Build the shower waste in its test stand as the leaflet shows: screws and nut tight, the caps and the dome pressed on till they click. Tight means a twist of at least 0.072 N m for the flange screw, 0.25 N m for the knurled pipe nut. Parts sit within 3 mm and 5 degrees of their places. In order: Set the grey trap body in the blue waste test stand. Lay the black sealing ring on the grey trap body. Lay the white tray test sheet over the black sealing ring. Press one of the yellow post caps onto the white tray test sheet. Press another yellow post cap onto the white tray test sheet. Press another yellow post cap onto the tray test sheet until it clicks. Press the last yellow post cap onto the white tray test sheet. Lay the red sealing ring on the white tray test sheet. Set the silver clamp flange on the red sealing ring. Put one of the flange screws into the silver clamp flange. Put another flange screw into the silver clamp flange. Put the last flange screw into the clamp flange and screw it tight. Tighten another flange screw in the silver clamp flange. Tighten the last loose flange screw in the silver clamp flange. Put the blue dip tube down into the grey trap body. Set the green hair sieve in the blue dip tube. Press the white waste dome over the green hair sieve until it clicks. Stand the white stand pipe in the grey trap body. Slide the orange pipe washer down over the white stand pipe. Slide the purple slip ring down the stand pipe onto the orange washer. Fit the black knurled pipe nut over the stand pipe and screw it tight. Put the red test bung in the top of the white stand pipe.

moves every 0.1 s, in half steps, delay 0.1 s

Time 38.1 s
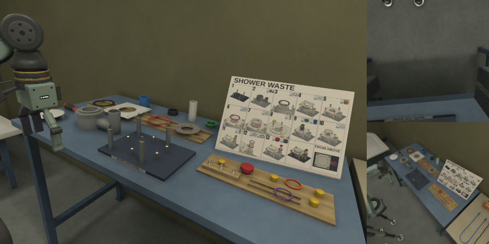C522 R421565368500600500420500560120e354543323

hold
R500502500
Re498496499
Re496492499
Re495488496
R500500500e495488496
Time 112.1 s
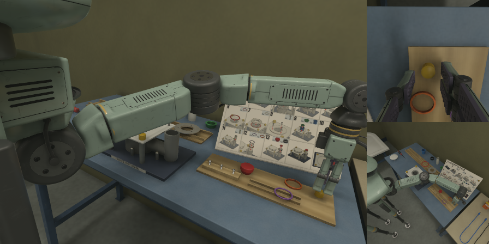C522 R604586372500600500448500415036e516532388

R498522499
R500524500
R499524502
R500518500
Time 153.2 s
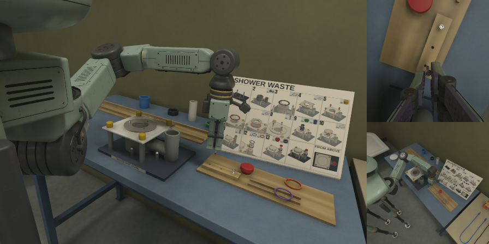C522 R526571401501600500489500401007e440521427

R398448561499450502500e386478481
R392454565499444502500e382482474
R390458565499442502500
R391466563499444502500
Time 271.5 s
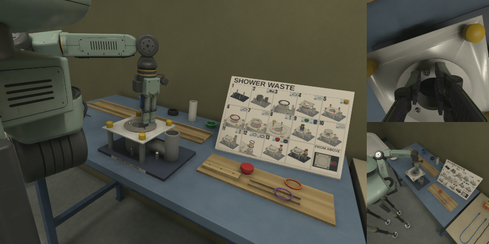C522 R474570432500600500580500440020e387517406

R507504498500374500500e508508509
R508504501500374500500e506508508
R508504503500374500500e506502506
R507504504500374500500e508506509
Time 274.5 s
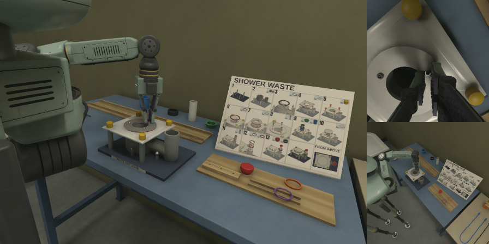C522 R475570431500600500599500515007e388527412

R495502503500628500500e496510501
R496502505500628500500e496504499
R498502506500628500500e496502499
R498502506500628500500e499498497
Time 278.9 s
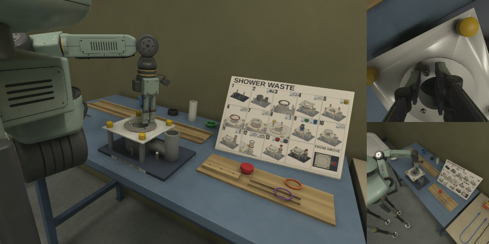C522 R473570432500600500561500421020e387518407

R507502498500386500500e504504506
R507502498500384500500e504502506
R506502500500384500500e504502506
R508502503500384500500e506504506
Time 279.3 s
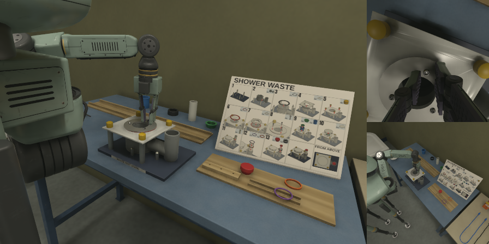C522 R475570431500600500600500492019e388519408

R507502504500384500500e507500504
R504504506500384500500e506504506
R504504506500386500500e504492499
R504502506500392500500
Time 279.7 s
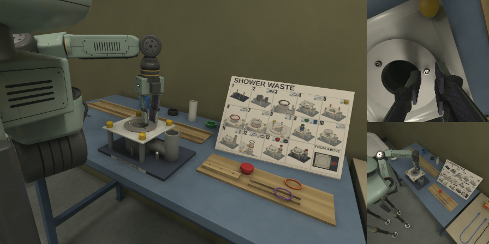C522 R476570432500600500566500575019e389518409

R501502504500430500500
hold
hold
hold
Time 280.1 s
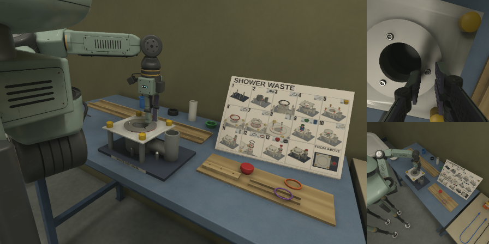C522 R476570433500600500530500595019e390515407

R500504500
R499504502500500500490
R497504501500500500490
R498504499500500500490
R500504500500502500491
R500504500500502500490
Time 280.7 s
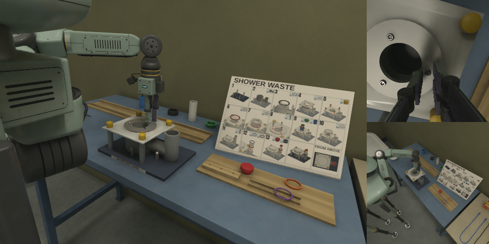C522 R476570433500600500530500595008e390515407

hold
hold
hold
hold
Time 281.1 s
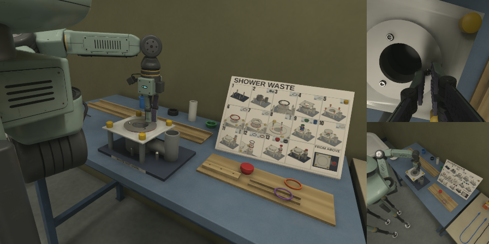C522 R476570433500600500530500595008e390515407

hold
R500504500500508500500
R499504497500550500500e497532516
R497504495500598500500
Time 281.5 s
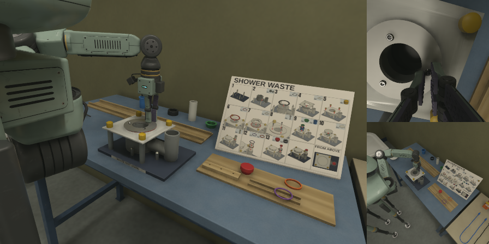C522 R476570432500600500534500594007e389517408

R496504494500622500500
R495504496500626500500
R494504498500628500500e496534511
R494504500500628500500e496522505
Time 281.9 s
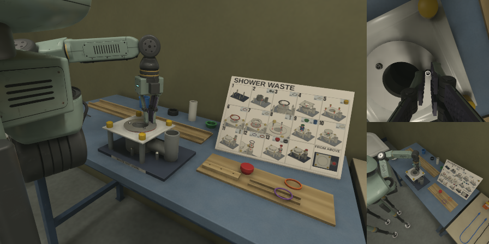C522 R475570432500600501588500547007e389525411

R494504500500628500500e494508498
R493504502500626500500e496512501
R494504504500626500500e497500497
R496502505500626500500e498502499
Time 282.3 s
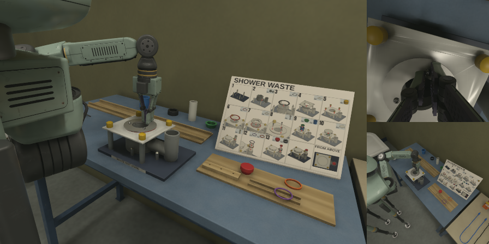C522 R474570432500600500592500460007e387528411

R497502508500626500500e500502500
R497502508500626500500e501496498
R499502508500626500500e503504503
R502502507500628500500e502496501
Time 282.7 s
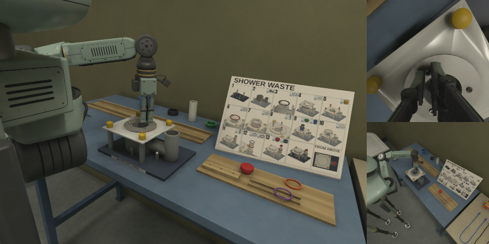C522 R473570433500600500516500401007e387528411

R504502508500628500500e505500504
R506502506500628500500e504494501
R507502504500626500500e506496502
R507502504500624500500e505500504
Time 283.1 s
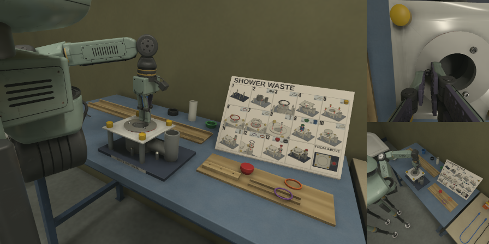C522 R473570434500600500432500427007e388527411

R508502503500626500500e506504506
R508502501500626500500e506504506
R509502499500624500500e503500503
R509502499500626500500e505500504
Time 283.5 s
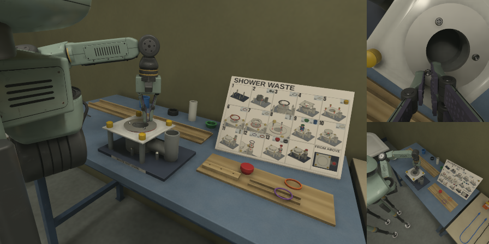C522 R474570435500600500400500496007e389527412

R508502496500626500500e508522513
R506502496500616500500e506524513
R504502495500578500500
R503502499500532500514
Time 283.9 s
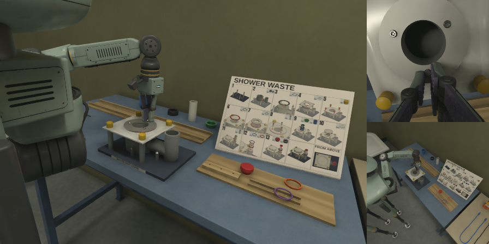C522 R476570434500600500433500574007e390530414

R500502500500506500512e501496498
hold
R500502500500498500500
R500504500
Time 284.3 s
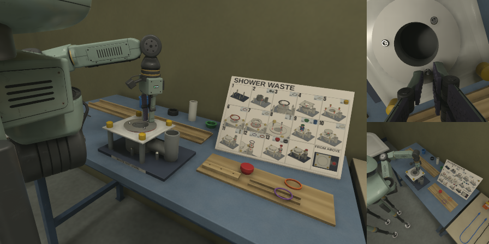C522 R476570434500600500445500583017e390530414

hold
hold
hold
R499502502500452500500
R497502503500406500500
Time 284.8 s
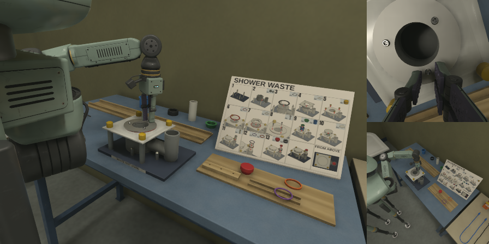C522 R476570434500600500442500582019e390530414

R494502504500386500500
R494502504500382500500e492450474
R492502504500382500500
R491502501500382500500e492482485
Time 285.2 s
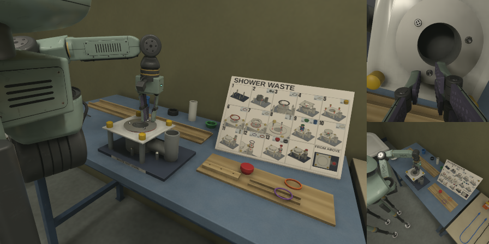C522 R475570435500600500401500515019e389522410

R492502499500384500500e492496491
R494502500500382500500e491502495
R494502498500384500500e494504498
R495502496500386500500e495502496
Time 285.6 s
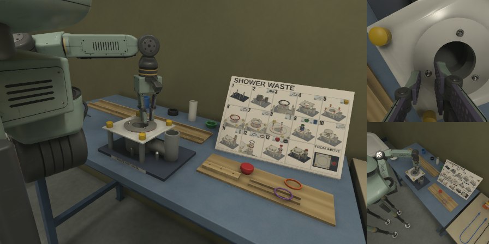C522 R474570434500600500429500430019e388519408

R496502494500384500500e495500496
R498502493500386500500e496494494
R500502494500384500500e496502499
R502502494500384500500e500500500
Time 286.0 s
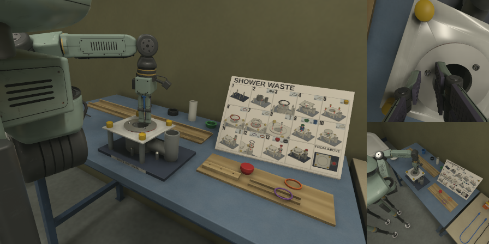C522 R473570433500600500494500400019e387518407

R504502495500384500500e501504503
R503502492500384500500e501504503
R504502495500384500500e502500501
R505502497500384500500e504504506
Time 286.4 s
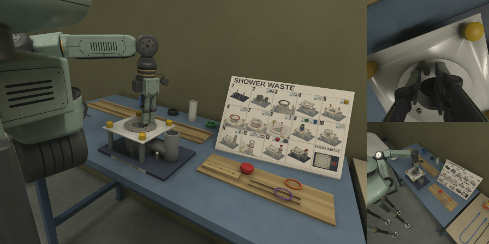C522 R473570432500600500569500428019e387519407

R507502498500384500500e505500504
R507502498500386500500e504502506
R508502501500386500500e506502506
R508502503500386500500e507498504
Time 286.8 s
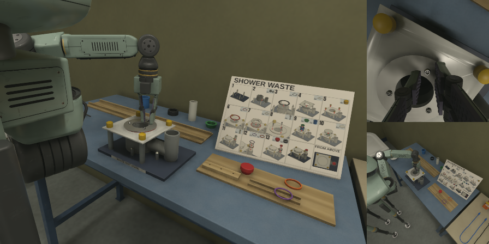C522 R475570431500600500599500512019e388519408

R507502504500384500500e506496502
R504502506500384500500e506492500
R504502506500384500500e504504506
R503504505500392500500e504498501
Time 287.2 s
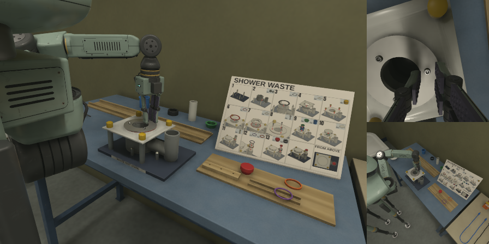C522 R476570432500600500558500581019e389518408

R501504504500430500500
R501504503500472500500
hold
hold
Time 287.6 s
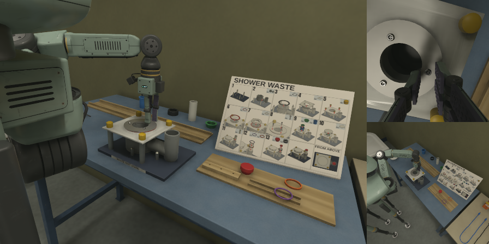C522 R476570433500600500530500595019e390517408

hold
R502504501500502500490
R502504501500502500490
R502504501500502500490
R500504500500502500483
hold
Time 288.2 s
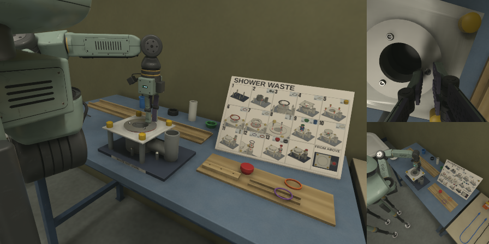C522 R476570433500600500530500595009e390517408

hold
hold
hold
R500504500500500500500
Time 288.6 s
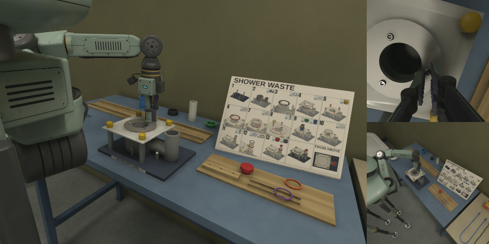C522 R476570433500600500530500595007e390517408

hold
R500502500500508500500
R499502497500550500500
R497502495500596500500
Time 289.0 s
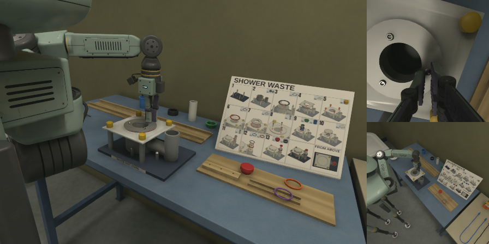C522 R476570433500600500535500594007e389519409

R495502496500620500500e496558524
R495502496500626500500e497550520
R494502498500628500500e497524508
R494504500500628500500e495502496
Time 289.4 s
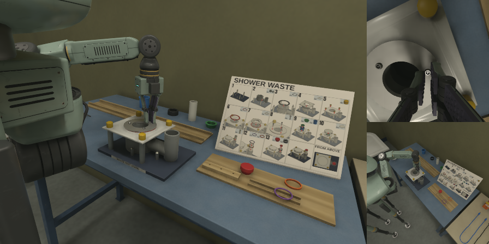C522 R475570431500600500593500537007e389527412

R493504502500628500500e494506498
R495504503500626500500e495500496
R496504505500626500500e497510501
R498504506500626500500e498504499
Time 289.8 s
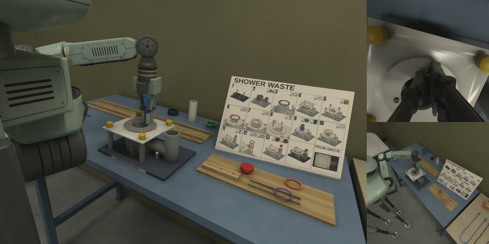C522 R473570432500600500587500450007e387528411

R499504508500628500500e499506502
R499504508500628500500e500498500
R502504507500626500500e499488496
R504504508500628500500e502498501
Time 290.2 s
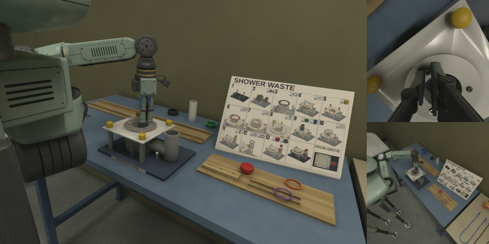C522 R472570433500600500527500404007e387528411

R506502506500626500500e503502503
R506502506500628500500e506510508
R509502505500626500500e505496504
R509502503500630500500e506508508
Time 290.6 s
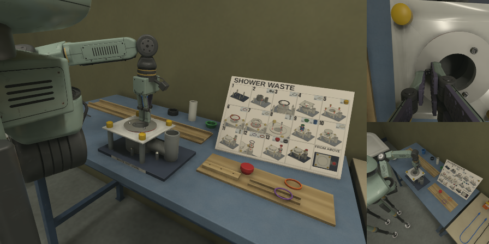C522 R473570434500600500442500419007e388528411

R510502501500628500500e505498504
R510502501498626499500e505500504
R509502499498626499500e506496502
R509502497500626500500e504506506
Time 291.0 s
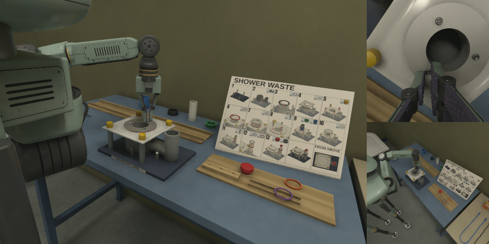C522 R474570435500600500400500507007e389527412

R508502494500626500500e503500503
R506502494500620500500e506512508
R504502495500576500500e504514508
R501502498500530500514
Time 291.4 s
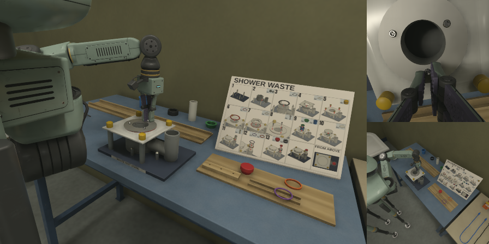C522 R476570434500600501434500575007e390528413

R501502498500506500513
hold
hold
hold
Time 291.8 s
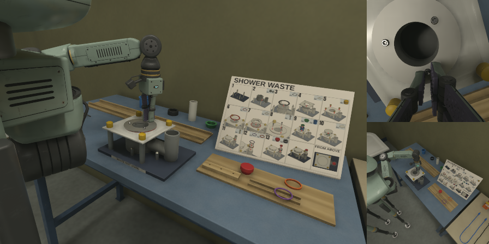C522 R476570434500600501444500583008e390529414

hold
R499504502
hold
hold
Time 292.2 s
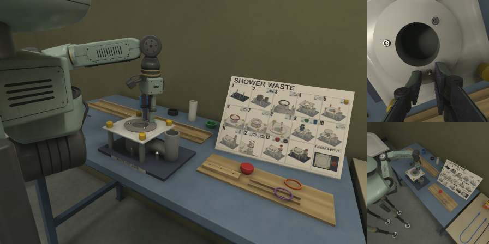C522 R476570434500600501444500583019e390529414

hold
R499504504500450500500
R496502505500402500500
R494504504500378500500e494450475
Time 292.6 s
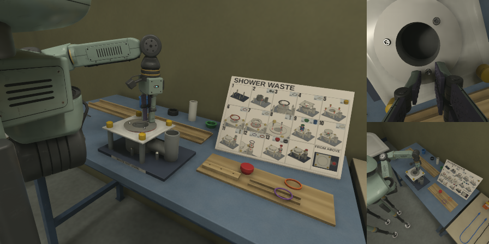C522 R476570434500600500435500576020e390528413

R494504504500376500500
R492504504500372500500e494470481
R493504502500374500500e494484487
R494504500500376500500e493502496
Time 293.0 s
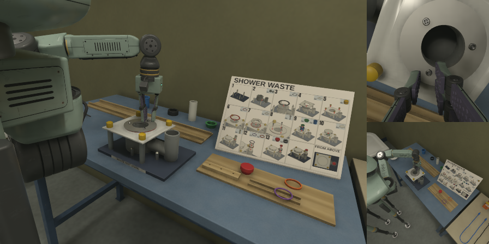C522 R475570435500600500400500499020e389519409

R492504497500376500500e494500494
R493504496500374500500e493504496
R496504492500374500500e495502496
R498504493500378500500e497496495
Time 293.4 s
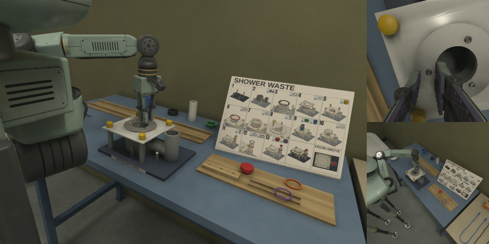C522 R473570434500600500438500421020e388519407

R500504494500376500500e498500499
R502504494500378500500e499496497
R503504492500376500500e500500500
R503502492500378500500e501508504
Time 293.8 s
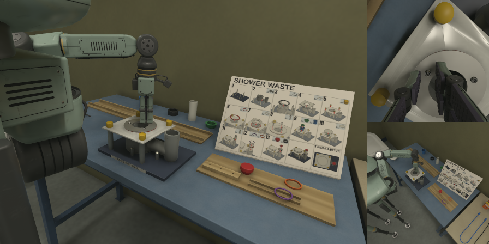C522 R473570433500600500532500405020e387518407

R504502495500376500500e502500501
R507502498500376500500e505500504
R508502496500378500500e506504506
R509502499500378500500e505498504
